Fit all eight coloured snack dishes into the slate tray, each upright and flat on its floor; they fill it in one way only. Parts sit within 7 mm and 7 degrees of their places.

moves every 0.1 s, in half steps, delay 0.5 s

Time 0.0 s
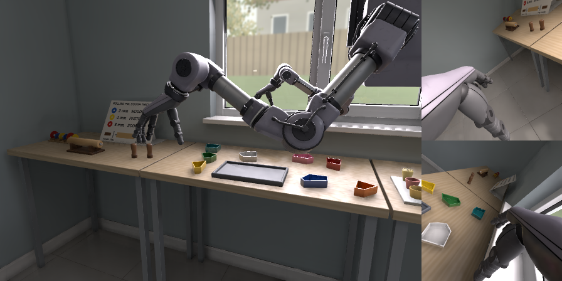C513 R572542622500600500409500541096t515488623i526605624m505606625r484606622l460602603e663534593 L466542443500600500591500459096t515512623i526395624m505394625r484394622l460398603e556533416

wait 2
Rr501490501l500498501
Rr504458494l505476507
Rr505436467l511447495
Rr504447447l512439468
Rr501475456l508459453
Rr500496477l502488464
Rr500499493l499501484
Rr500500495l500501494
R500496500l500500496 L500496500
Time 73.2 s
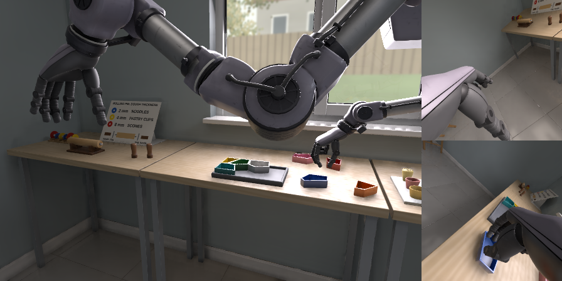C513 R607578493500600500404500526018t515531625i522564625m505564625r489540566l473538559e696505449 L437517384500600500588500453096t515512623i526395624m505394625r484394622l460398603e525508350

R500516579
R501510585500504500500
R501506588502504499500
R500502586503504501500
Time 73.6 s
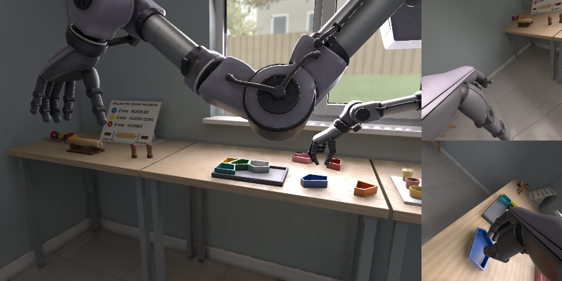C513 R608580503500600500404500527018t515530625i522564625m505564625r489540566l473538559e699504461 L437517384500600500588500453096t515512623i526395624m505394625r484394622l460398603e525508350

R498500587501504502500
R499498589500504500500
R500498590502504499500
R499500589502504499500
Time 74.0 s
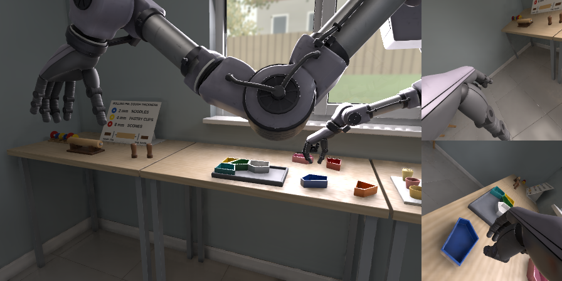C513 R608583520500600499405500530018t514530625i522564625m505564625r489540566l473538559e698501481 L437517384500600500588500453096t515512623i526395624m505394625r484394622l460398603e525508350

R498502587
R499502589500504500500
R501502592
R500506590502504499500
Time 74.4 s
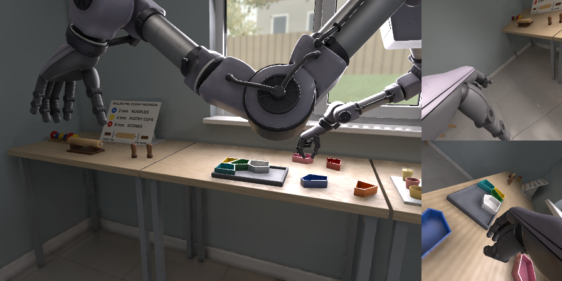C513 R607583539500600500405500532018t515530625i522564625m505564625r489540566l473538559e694497498 L437517384500600500588500453096t515512623i526395624m505394625r484394622l460398603e525508350

R498510587502504499500
R500516579500504500500
R501520572
R503524562502502499500
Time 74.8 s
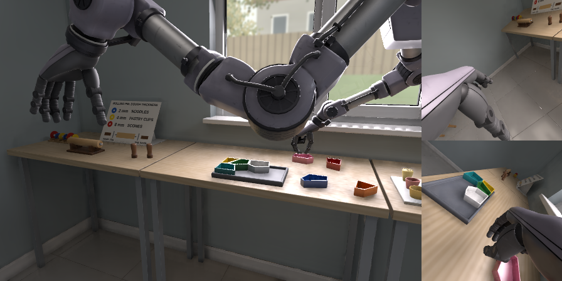C513 R607584558500600499406500535018t514530625i522564625m505564625r489540566l473538559e688494509 L437517384500600500588500453096t515512623i526395624m505394625r484394622l460398603e525508350

R502522546502502499500
R503518532
R501510520
R500506509
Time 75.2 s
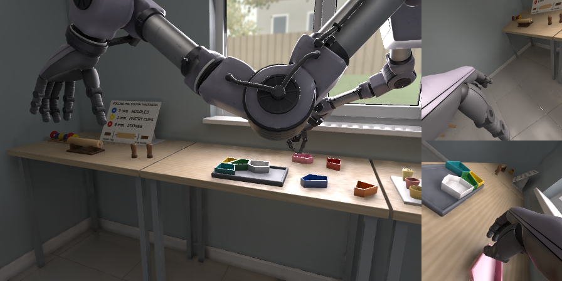C513 R607586576500600499407500537018t515530625i522564625m505564625r489540566l473538559e678497515 L437517384500600500588500453096t515512623i526395624m505394625r484394622l460398603e525508350

hold
hold
R500500500500502500500
hold
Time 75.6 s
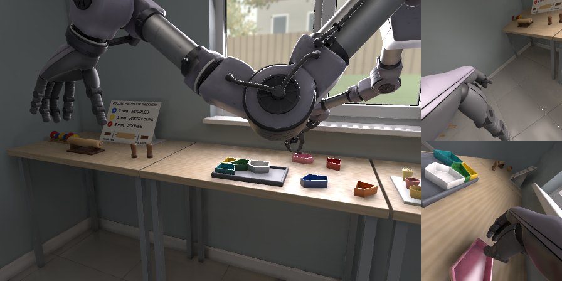C513 R607590585500600500407500538018t515530625i522564625m505564625r489540566l473538559e668502517 L437517384500600500588500453096t515512623i526395624m505394625r484394622l460398603e525508350

R500500500
hold
R501504502
R500508500
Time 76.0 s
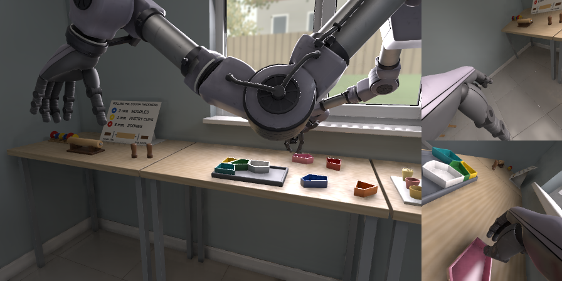C513 R607591586500600500408500538018t515530625i522564625m505564625r489540566l473538559e667503517 L437517384500600500588500453096t515512623i526395624m505394625r484394622l460398603e525508350

R500514500
R500520500
R497522499
R496522497
R499516498
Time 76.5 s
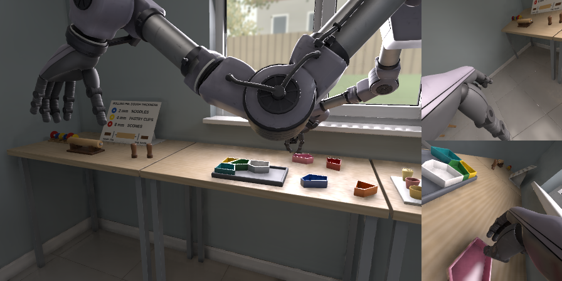C513 R607591586500600500408500539018t515530625i522564625m505564625r489540566l473538559e666503517 L437517384500600500588500453096t515512623i526395624m505394625r484394622l460398603e525508350

R502510499
R500504500
hold
hold
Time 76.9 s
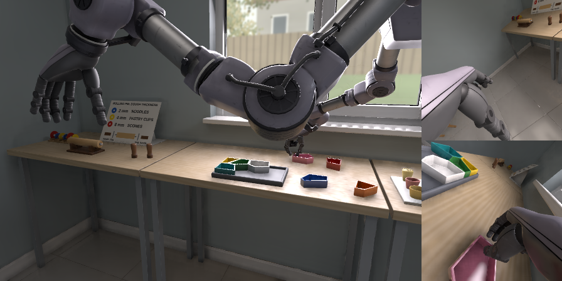C513 R607596586500600500408500539018t515530625i522564625m505564625r489540566l473538559e663506517 L437517384500600500588500453096t515512623i526395624m505394625r484394622l460398603e525508350

hold
Rt500505500i500497500m500497500
Rt500507500i500495500m500495500
hold
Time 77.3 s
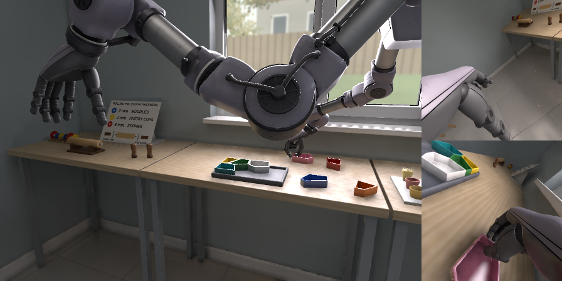C513 R607597585500600500408500539018t515530625i522564625m505564625r489540566l473538559e661507516 L437517384500600500588500453096t515512623i526395624m505394625r484394622l460398603e525508350

Rt500506500i500495500m500495500
Rt500506500i500495500m500495500
Rt500506500i500495500m500495500
Rt501503500i499494500m500495500
Rt501503499i500498500m500499500
Rt502514494i500494497m500495497r500500499l500500499
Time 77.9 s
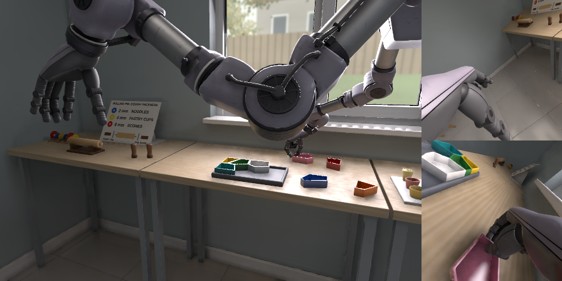C513 R607597586500600500408500539008t515536625i522560625m505560625r489540566l473538559e661507516 L437517384500600500588500453096t515512623i526395624m505394625r484394622l460398603e525508350

Rt503525489i499489495m500491494r500500497l500500497
Rt504530485i499485493m500487492
Rt504528486r500500497
Rt504528487r500500497l500500498
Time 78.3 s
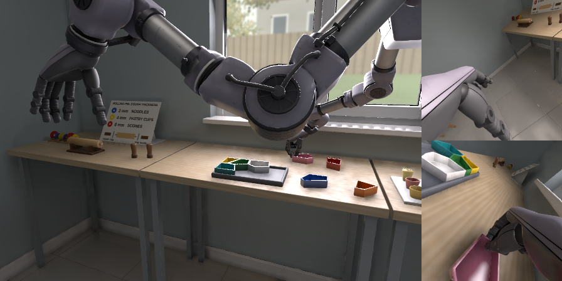C513 R607597586500600500408500539001t515539626i521556626m505555626r489540566l473538559e661507516 L437517384500600500588500453096t515512623i526395624m505394625r484394622l460398603e525508350

Rl500500498
Rr500500497l500500498
Rr500501497l500501498
hold
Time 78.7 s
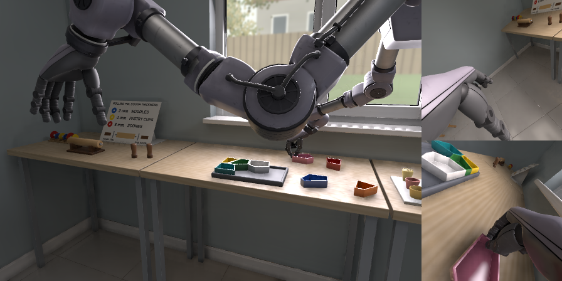C513 R607597585500600500408500539000t515542624i521556626m505555625r489540563l473538557e661507516 L437517384500600500588500453096t515512623i526395624m505394625r484394622l460398603e525508350

Rr500501497l500501498
hold
R499498503
Rr500501499l500501499
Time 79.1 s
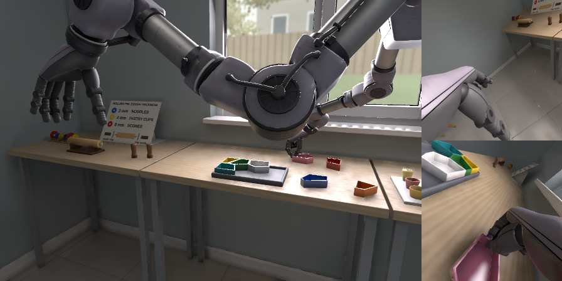C513 R607597585500600500408500539000t514542624i521555625m505554625r489541560l473538554e661507516 L437517384500600500588500453096t515512623i526395624m505394625r484394622l460398603e525508350

hold
hold
R500494500
R500486500
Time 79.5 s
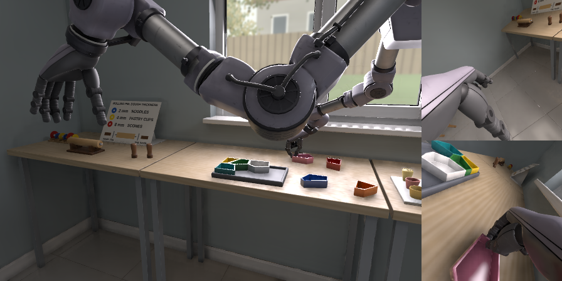C513 R607597585500600500408500539000t514542624i521555625m505554625r488542556l473539552e661507516 L437517384500600500588500453096t515512623i526395624m505394625r484394622l460398603e525508350

R500478500
R500470500
R499464498
R495460496500496500500
R487462489500492500500
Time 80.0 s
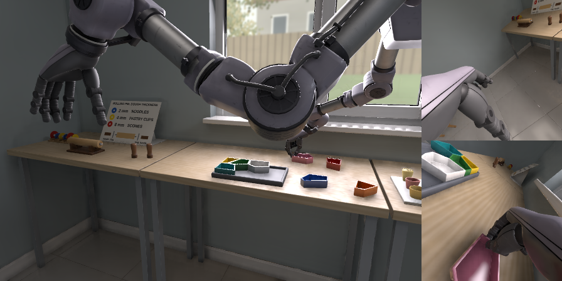C513 R607596586500600500408500539000t514542624i521555625m505554625r488543556l472540552e662506516 L437517384500600500588500453096t515512623i526395624m505394625r484394622l460398603e525508350

R477466483499486498500
R466472473499478498500
R456476464499474498500
R451482458499470498500
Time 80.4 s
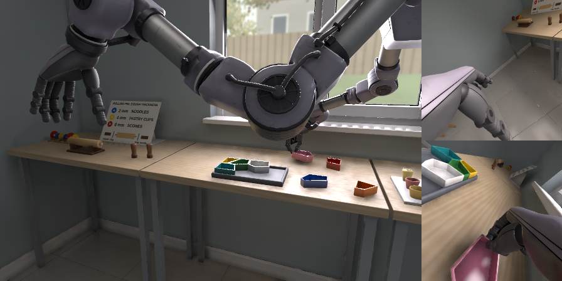C513 R607591586500600500408500539000t514541624i521555625m505554624r488543556l472540552e666504517 L437517384500600500588500453096t515512623i526395624m505394625r484394622l460398603e525508350

R449488454498468496500m500489494l500501499
R446492454498466496500
R449496454499466498500
R445498452499466498500
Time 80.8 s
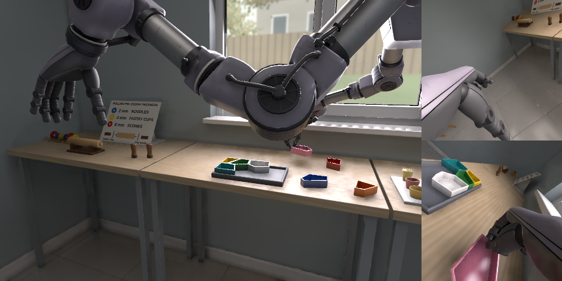C513 R601583581501600500404501527000t514541624i521555625m505554624r488543556l472540552e670500518 L437517384500600500588500453096t515512623i526395624m505394625r484394622l460398603e525508350

R444496453499466498500
R444498453499466498500
R445498452500466496500
R445500452500466496500
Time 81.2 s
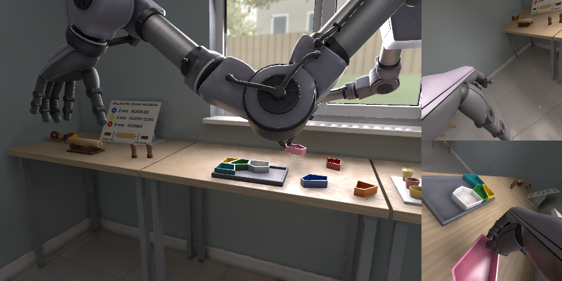C513 R591581571503600500400503504000t514541624i521555625m505554624r488543556l472540551e664505517 L437517384500600500588500453096t515512623i526395624m505394625r484394622l460398603e525508350

R446498454501466497500
R449498454499468498500
R447498451501468497500
R447498451501466497500
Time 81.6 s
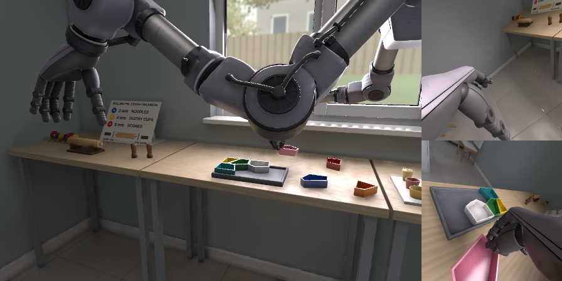C513 R580581562503600501402504481000t514541624i521555625m505554624r488543556l472540551e657510514 L437517384500600500588500453096t515512623i526395624m505394625r484394622l460398603e525508350

R449498450501466497500
R451500453501466497500
R449502454501468497500
R445500452501466497500
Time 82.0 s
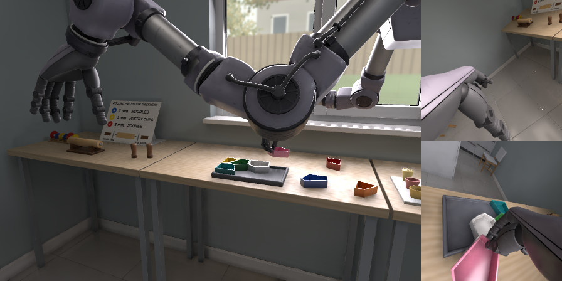C513 R568581551505600502411506455000t514541624i521555625m505554624r488543556l472540551e642518508 L437517384500600500588500453096t515512623i526395624m505394625r484394622l460398603e525508350

R445500450501466497500
R448502453504468498500
R446506454504468498500
R446508454501466497500
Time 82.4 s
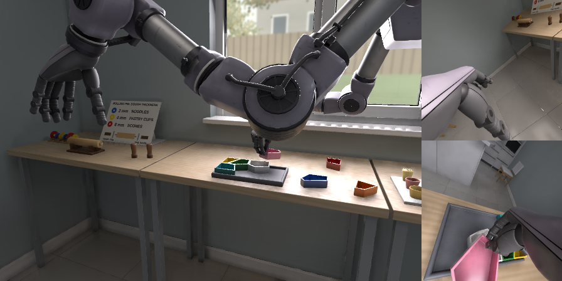C513 R559581542506600505423507437000t514541624i521555625m505554624r488543556l472540551e631520504 L437517384500600500588500453096t515512623i526395624m505394625r484394622l460398603e525508350

R448510457501468497500
R456512462502472499500
R465514467502476499500
R474512475502484499500
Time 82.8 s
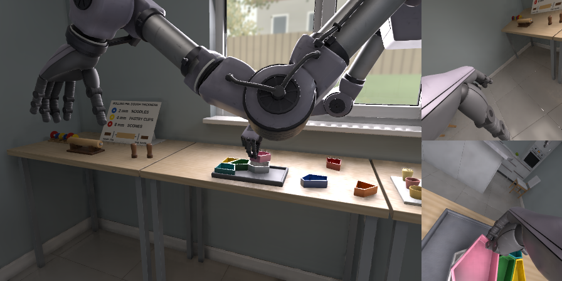C513 R547581532505600507441509420000t514541624i521555625m505554624r488543556l472540551e616521497 L437517384500600500588500453096t515512623i526395624m505394625r484394622l460398603e525508350

R483508484502490499500
R493504495
hold
hold
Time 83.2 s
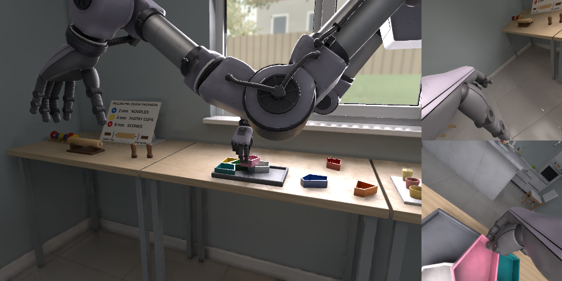C513 R537584523505599509461510409000t514541624i521555625m505554624r488543556l472540551e600518491 L437517384500600500588500453096t515512623i526395624m505394625r484394622l460398603e525508350

R500498500
R500500500502500499500
R500502500505502497500
R497504499508502494500
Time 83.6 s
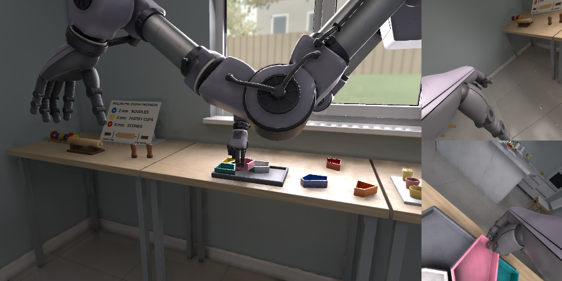C513 R533586519504599510469511406000t514541624i521555625m505554624r488543556l472540551e594516489 L437517384500600500588500453096t515512623i526395624m505394625r484394622l460398603e525508350

R499506498508502494500
R500504500
R501504502i499484493m500489495
R500506500
R499508498
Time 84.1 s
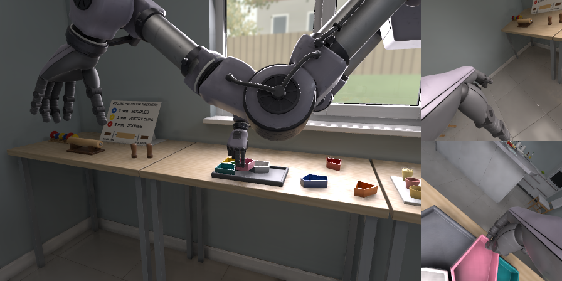C513 R533586519505599512468513406000t514541624i521555625m505554624r488543556l472540551e594516489 L437517384500600500588500453096t515512623i526395624m505394625r484394622l460398603e525508350

R501508497
R500508500500500500500
R500508500
R498506501
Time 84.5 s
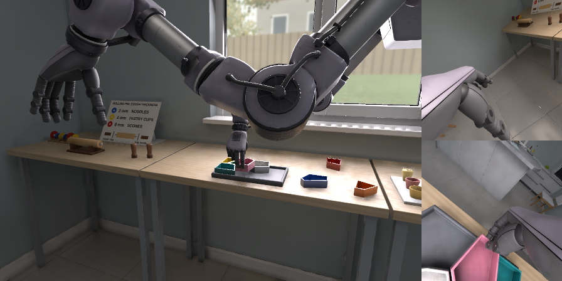C513 R533587519508599515468517407000t514541624i521555625m505554624r488543556l472540551e593516488 L437517384500600500588500453096t515512623i526395624m505394625r484394622l460398603e525508350

R500506500
R500504500
R500504500
hold
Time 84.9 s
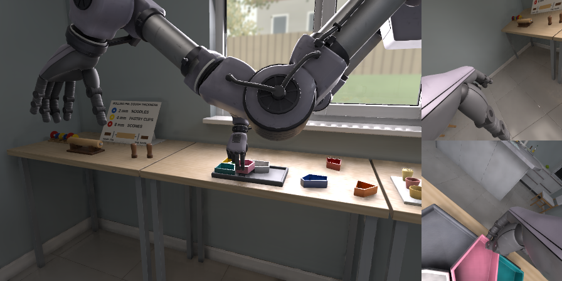C513 R533589519508599515468517407000t514541624i521555625m505554625r488543556l472540551e593516488 L437517384500600500588500453096t515512623i526395624m505394625r484394622l460398603e525508350

hold
hold
hold
R499500503
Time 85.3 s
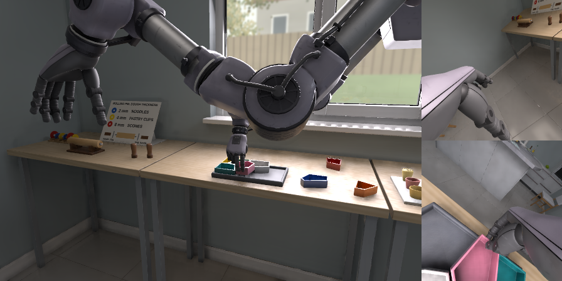C513 R533591519508599515468517407000t514541625i521555625m505554625r488543556l472540551e592515488 L437517384500600500588500453096t515512623i526395624m505394625r484394622l460398603e525508350

R499502507503502501500
R499504507
R500504504
R499506503
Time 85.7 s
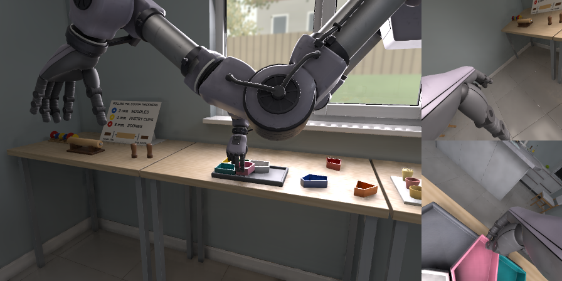C513 R533591519508599515468517407000t514541625i521555625m505554625r488543556l472540551e592515488 L437517384500600500588500453096t515512623i526395624m505394625r484394622l460398603e525508350

R498506501
R500508500
R500508500
R500508500
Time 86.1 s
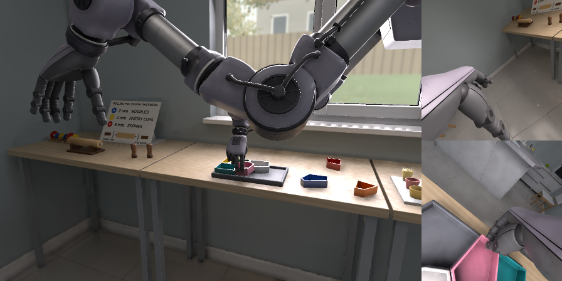C513 R533592520508598516467517407000t514541625i521555625m505554625r488543556l472540551e592515488 L437517384500600500588500453096t515512623i526395624m505394625r484394622l460398603e525508350

R498506501
hold
hold
hold
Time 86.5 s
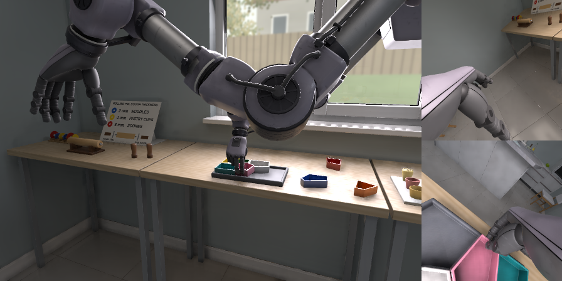C513 R533594520508598516467517407000t514541625i521555625m505554625r488543556l472540551e591514489 L437517384500600500588500453096t515512623i526395624m505394625r484394622l460398603e525508350

hold
R500500500
R500502500t503523490i499487495m500491496
Rt501509497i500495498m500497498
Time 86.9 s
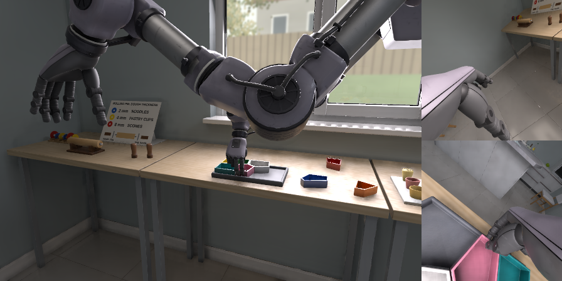C513 R532595520508598516467517407000t514541625i521555625m505554625r488543556l472540551e590513489 L437517384500600500588500453096t515512623i526395624m505394625r484394622l460398603e525508350

R500502500t500499500i500501500m500501500
hold
Ri500501500m500501500
Rt500500499i500501500m500501500
Rt500498500i500503500m500503500
Rt500493499i501507499m500507500r500499502l500499502
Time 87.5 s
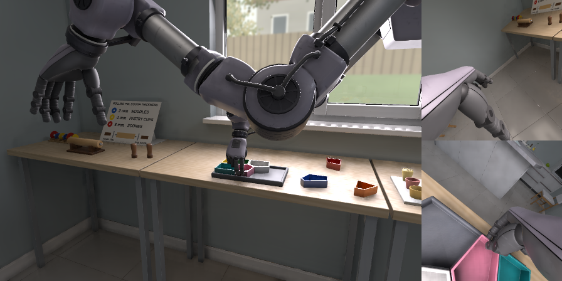C513 R532595520508598516467517407000t514540625i521555625m505555625r488543556l472540551e590513489 L437517384500600500588500453096t515512623i526395624m505394625r484394622l460398603e525508350

Rt501492500i501506500r500499505l500499504
Rt501495499i500503500r500499506l500499504
Rt500498500m500500501r500499505l500499505
R500496500t500498500i500501500m500501500r500499505l500499504
R500490500m500501500r500499504l500499504
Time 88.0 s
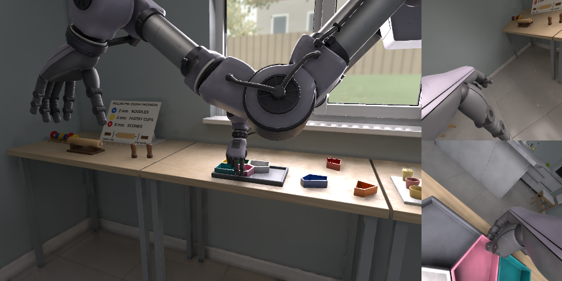C513 R532595520508598516467518407004t514538625i521557625m505557625r488543556l472540551e590513489 L437517384500600500588500453096t515512623i526395624m505394625r484394622l460398603e525508350

R500482500l500499503
R501472502500502500500
R506466503500506500500r500500501
R521464505498516501500
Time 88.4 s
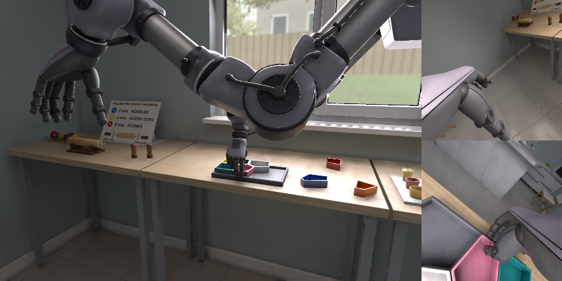C513 R533595520508598516467518407016t515532624i522563625m505563625r488541561l473539555e590513489 L437517384500600500588500453096t515512623i526395624m505394625r484394622l460398603e525508350

R534468505498526501500
R544476506498532501500
R543482505498536501500
R543490505498536501500
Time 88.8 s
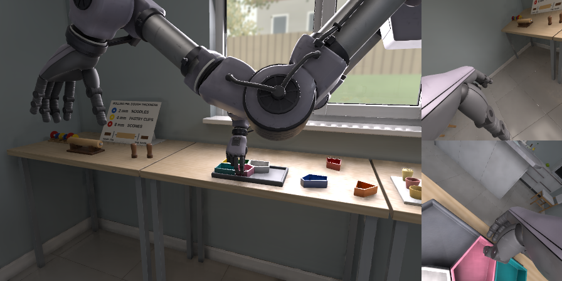C513 R533590520508598516466518408019t515530624i522564625m505564625r489540565l473538560e593516488 L437517384500600500588500453096t515512623i526395624m505394625r484394622l460398603e525508350

R542494503498534501500
R546496501498534501500
R545496499498534501500
R542498498496534502500
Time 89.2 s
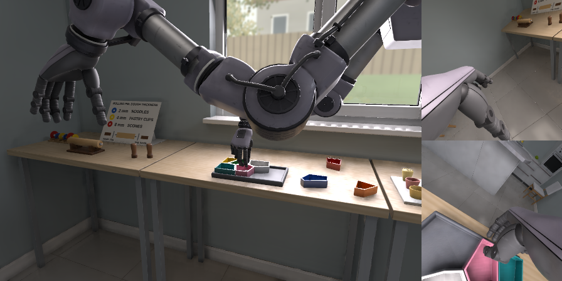C513 R539585521509599514452517414019t515530624i522564625m505564625r489540566l473538560e604521487 L437517384500600500588500453096t515512623i526395624m505394625r484394622l460398603e525508350

R540500499498534501500
R540500499498534501500
R540498499499534503500
R541498501499534503500
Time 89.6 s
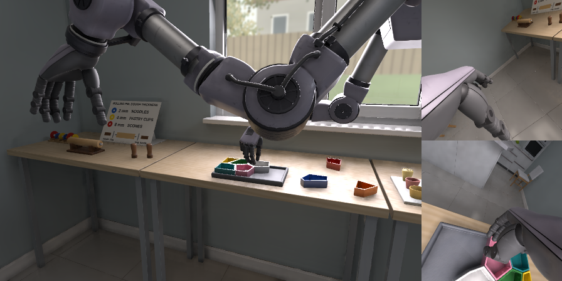C513 R548583521512599510431516429019t515530624i522564625m505564625r489540566l473538560e619526486 L437517384500600500588500453096t515512623i526395624m505394625r484394622l460398603e525508350

R540500499498534501500
R539498498500534500500
R539498498501534502500
R542500498499534503500
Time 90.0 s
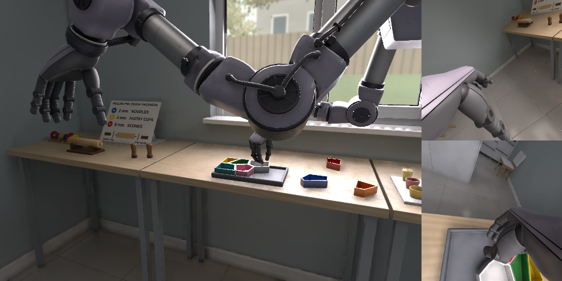C513 R557582521513599506415514449019t515530624i522564625m505564625r489540566l473538560e633528485 L437517384500600500588500453096t515512623i526395624m505394625r484394622l460398603e525508350

R541502501499536503500
R540502499501534502500
R540502495501534502500
R540502495501534502500
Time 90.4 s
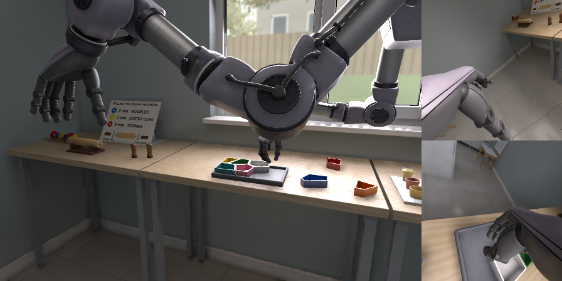C513 R566582521513599502404513474019t515530624i522564625m505564625r489540566l473538560e650528483 L437517384500600500588500453096t515512623i526395624m505394625r484394622l460398603e525508350

R542502494501534502500
R539500493501534502500
R539500493500534500500
R537500492500534500500
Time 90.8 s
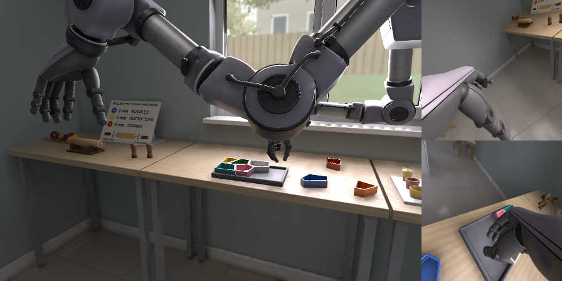C513 R575582520511599498401511499019t515530624i522564625m505564625r489540566l473538560e663525480 L437517384500600500588500453096t515512623i526395624m505394625r484394622l460398603e525508350

R537500492501534502500
R541500492501534502500
R541502492501534502500
R538500491503534501500
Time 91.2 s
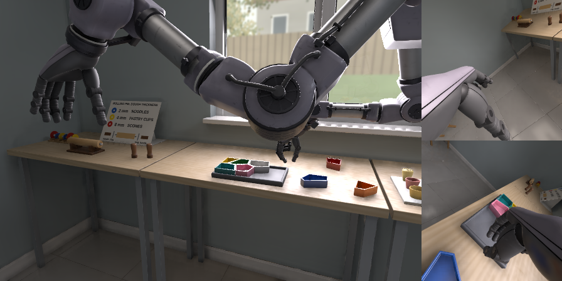C513 R583582519509599496403510522019t515530624i522564625m505564625r489540566l473538560e670523476 L437517384500600500588500453096t515512623i526395624m505394625r484394622l460398603e525508350

R539500489502534499500
R539500489502534499500
R537500490501534502500
R536502486501536502500
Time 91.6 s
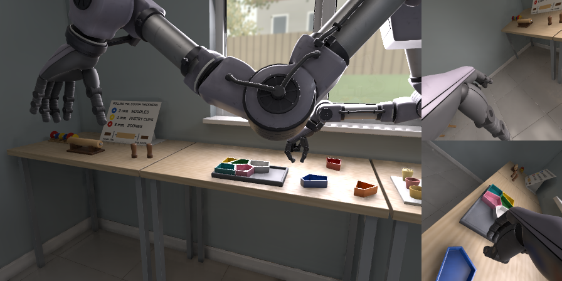C513 R591582517507600494411509545019t515530624i522564625m505564625r489540566l473538560e678520469 L437517384500600500588500453096t515512623i526395624m505394625r484394622l460398603e525508350

R536502486503534501500
R536502486502534499500
R537500485502534499500
R537500485502534499500
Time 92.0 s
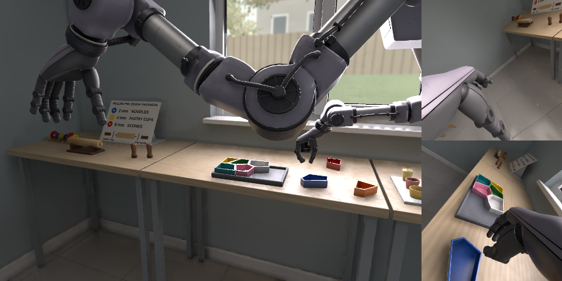C513 R599582516505600493426508566019t515530624i522564625m505564625r489540566l473538560e683517462 L437517384500600500588500453096t515512623i526395624m505394625r484394622l460398603e525508350

R536502483502534499500
R535500484503534501500
R535500484503534501500
R535500484502534499500
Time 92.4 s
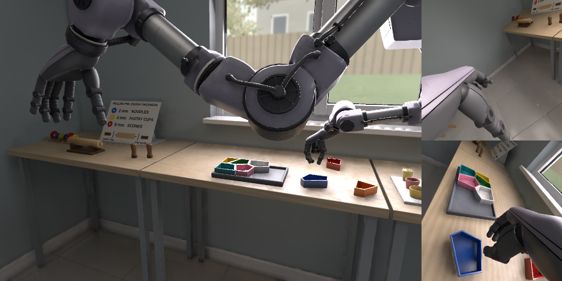C513 R607582513503600493445507583019t515530624i522564625m505564625r489540566l473538560e686514453 L437517384500600500588500453096t515512623i526395624m505394625r484394622l460398603e525508350

R534502482500534500500
R535502481500534500500
R535502481502534499500
R534502482502534499500
